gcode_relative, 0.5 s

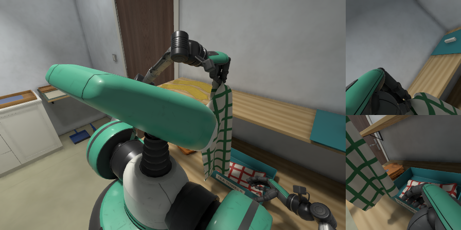R 385 -173 176, -34 75 -56, 91 42 0, 75, tips 15 2 124, 21 91 125, 4 92 125, -13 91 122, -27 89 109. L 399 38 603, 49 1 -87, -80 39 -45, 0, tips 17 -39 123, 22 -52 126, 4 -48 126, -13 -47 122, -28 -49 110. Base. Camera -129 -211 786, 63 59 -51, 68 -73 -1

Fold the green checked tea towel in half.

T1 G91 G1 X20.0 Y22.6 Z-4.8 A7.3 B2.6 C-6.0 S51.3
T1 M100 (thumb) 0.5 13.2 0.3
T1 M100 (index) 0.0 -9.4 0.1
T1 M100 (middle) 0.3 -8.8 0.0
T1 M100 (ring) 0.0 -8.9 0.0
T1 M100 (little) -0.2 -6.5 1.7
